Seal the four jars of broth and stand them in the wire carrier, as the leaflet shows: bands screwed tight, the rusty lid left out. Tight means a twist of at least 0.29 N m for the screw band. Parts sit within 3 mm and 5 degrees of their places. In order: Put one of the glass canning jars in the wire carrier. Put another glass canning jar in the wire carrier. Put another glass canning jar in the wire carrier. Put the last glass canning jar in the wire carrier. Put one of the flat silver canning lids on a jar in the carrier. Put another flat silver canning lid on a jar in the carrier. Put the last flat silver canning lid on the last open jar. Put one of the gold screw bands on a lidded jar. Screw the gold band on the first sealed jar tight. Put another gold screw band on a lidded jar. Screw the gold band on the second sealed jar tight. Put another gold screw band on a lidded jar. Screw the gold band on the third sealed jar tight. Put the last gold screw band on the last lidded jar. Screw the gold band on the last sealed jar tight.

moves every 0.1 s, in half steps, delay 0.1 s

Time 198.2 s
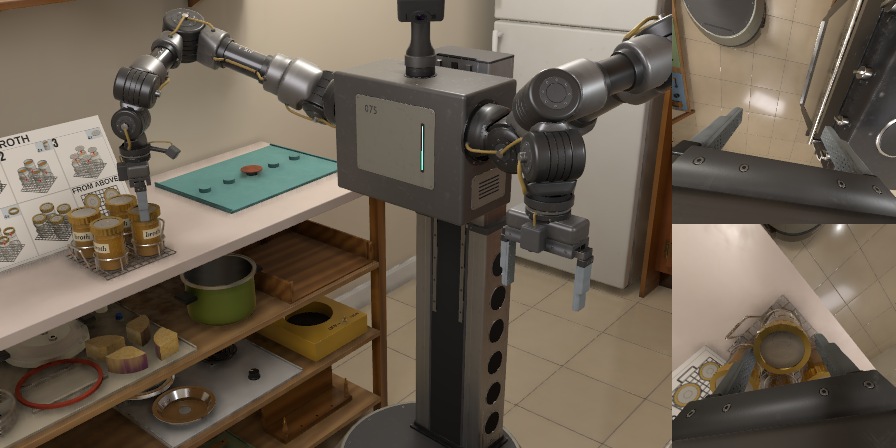C523 R382671682500600500531500405083e405580734 L573644520500600500571500429110e624560552

R502486500500402500500e505488497
R502484500500390500500e505488497
R500488500500388500500
R498490500500388500500
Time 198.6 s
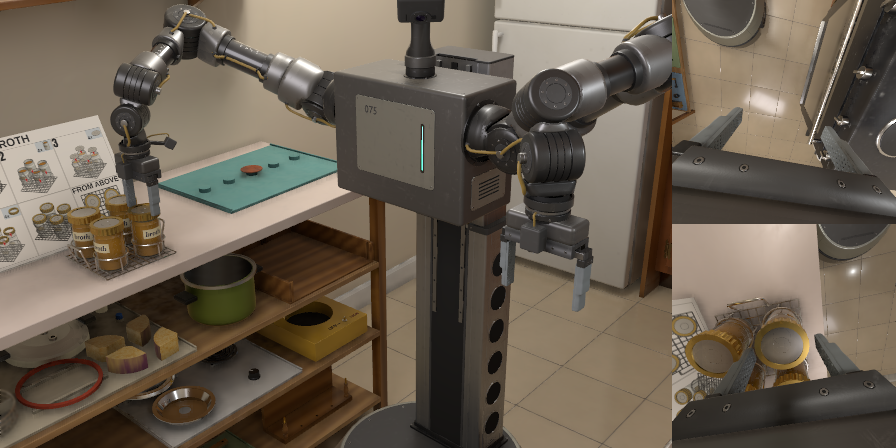C523 R382669682500600500581500441083e406577734 L573644520500600500571500429110e624560552

R500492502500388500500
R500494500500388502500
R500496500500388502500
R500500500500388500500e503490495
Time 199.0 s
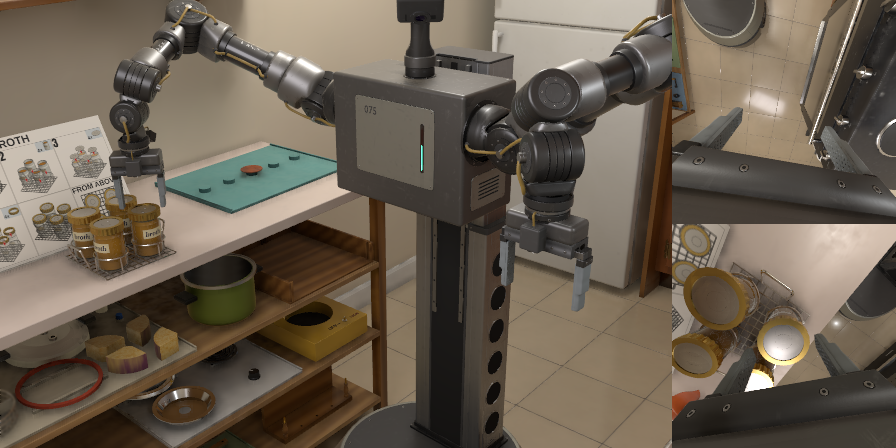C523 R382667682500600500599500515083e408574733 L573644520500600500571500429110e624560552

R500500500500388500473e503492495
R500500500500388500500e503490495
R500500500500386500500
R500500500500388500500
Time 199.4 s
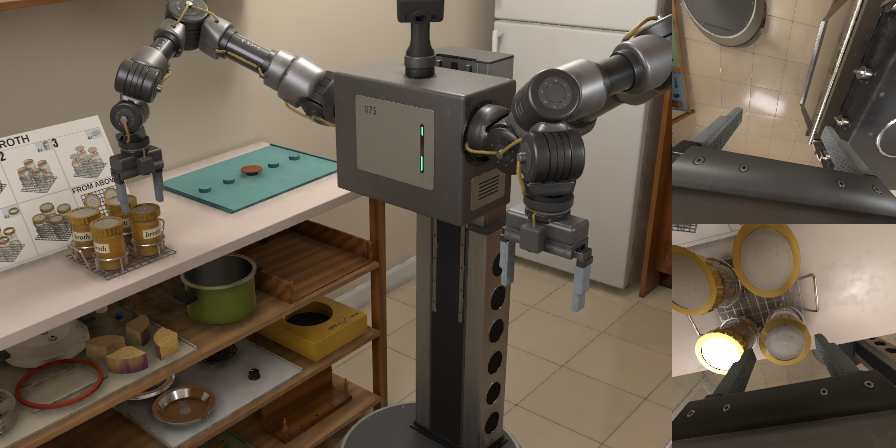C523 R382667682500600500560500580078e408571732 L573644520500600500571500429110e624560552

R500500500500388500500
R500500500500388500500
R500500500500388500500
R500500500500388500500
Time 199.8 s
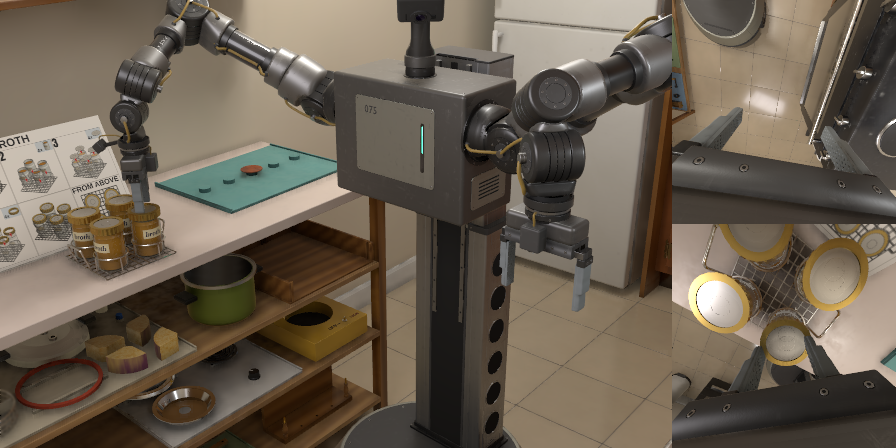C523 R382667681500600500487500599056e409568730 L573644520500600500571500429110e624560552

R500498500500388500500
R502498500498388500500e505490497
R502500502498392500500e505492497
R500500502500408500500e505492495
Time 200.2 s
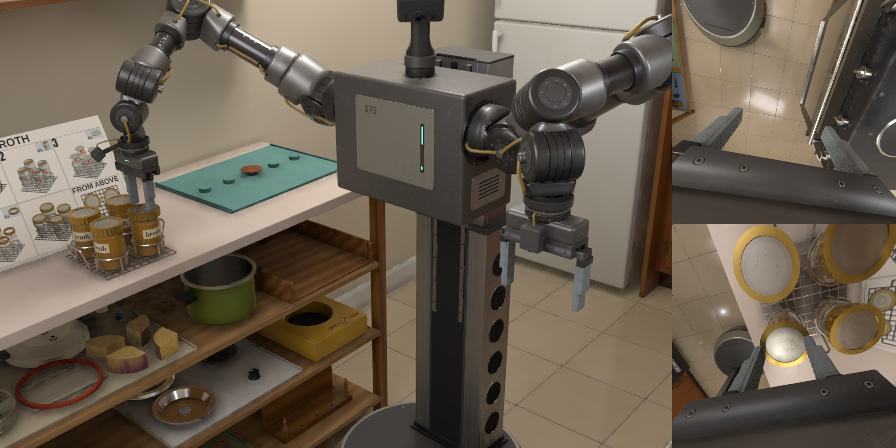C523 R382667681500600500421500561056e411565728 L573644520500600500571500429110e624560552

R498500500500428500500
R500500498500460500500
R500500500
R500500502500498500500
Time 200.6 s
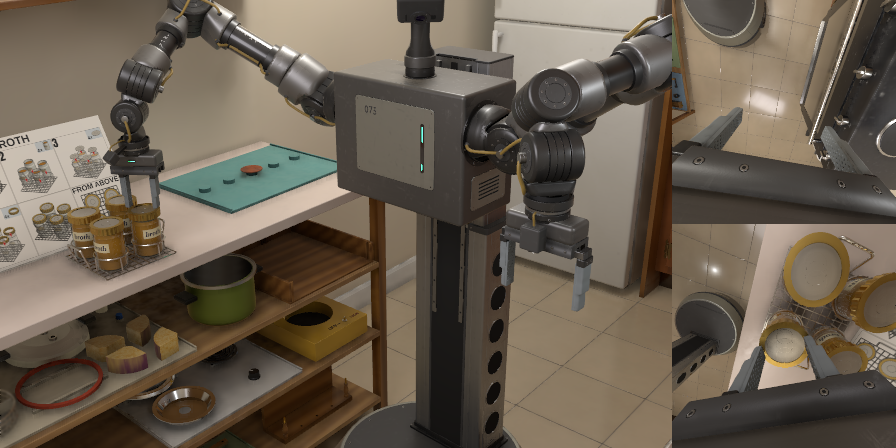C523 R382667681500600500401500515056e412564727 L573644520500600500571500429110e624560552

hold
hold
R500508500
R498516502
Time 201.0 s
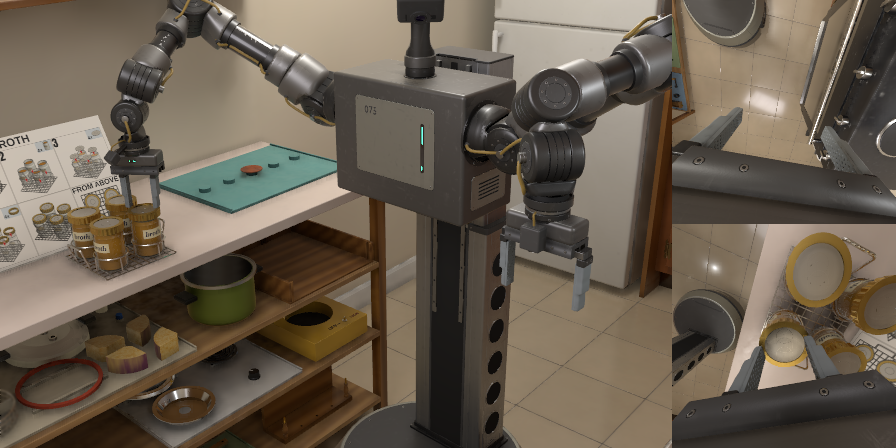C523 R382667682500600500401500514056e412564727 L573644520500600500571500429110e624560552

R498524502
R496526503500504500500
R496526503500524500500
R495526503500548500500
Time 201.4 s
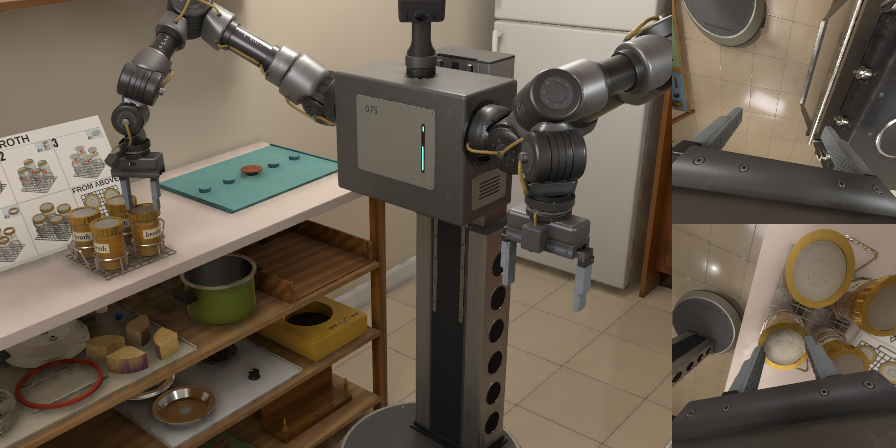C523 R382669682500600500401500515056e411565726 L573644520500600500571500429110e624560552

R493526504500576498500
R493528504500598498500
R493528504500610500500
R493528504500612500500
